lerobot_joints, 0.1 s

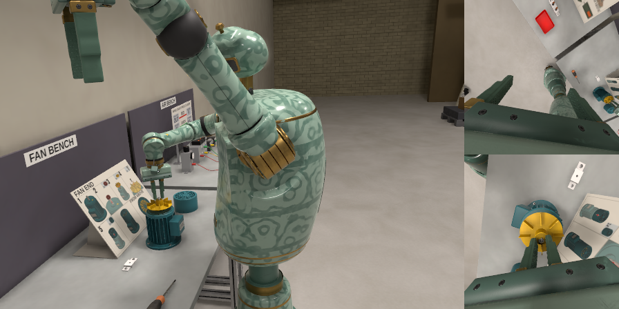R joints 31 73 -42 124 -144 107 86, 335 -353 200, 1 0 -100, 97 25 1, 17. L joints 150 6 97 46 -38 164 63, 337 509 718, 0 0 -100, 33 -94 0, 110. Torso joints 452. Base. Camera 226 1000 732, -14 -95 -28, -99 16 -5
{"right_j1.pos": 31.1, "right_j2.pos": 73.1, "right_j3.pos": -42.0, "right_j4.pos": 124.4, "right_j5.pos": -143.7, "right_j6.pos": 106.8, "right_j7.pos": 86.4, "right_grip.pos": 16, "left_j1.pos": 149.9, "left_j2.pos": 6.0, "left_j3.pos": 97.2, "left_j4.pos": 45.5, "left_j5.pos": -37.6, "left_j6.pos": 164.3, "left_j7.pos": 63.0, "left_grip.pos": 100, "t1.pos": 451.9, "forward.pos": 0.0, "left.pos": 0.0, "turn_left.pos": 0.0}

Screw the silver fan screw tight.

{"right_j1.pos": 34.8, "right_j2.pos": 74.3, "right_j3.pos": -46.4, "right_j4.pos": 124.3, "right_j5.pos": -141.5, "right_j6.pos": 104.4, "right_j7.pos": 59.9, "right_grip.pos": 16, "left_j1.pos": 149.9, "left_j2.pos": 6.0, "left_j3.pos": 97.2, "left_j4.pos": 45.6, "left_j5.pos": -37.6, "left_j6.pos": 164.3, "left_j7.pos": 63.0, "left_grip.pos": 100, "t1.pos": 451.9, "forward.pos": 0.0, "left.pos": -0.1, "turn_left.pos": 0.0}
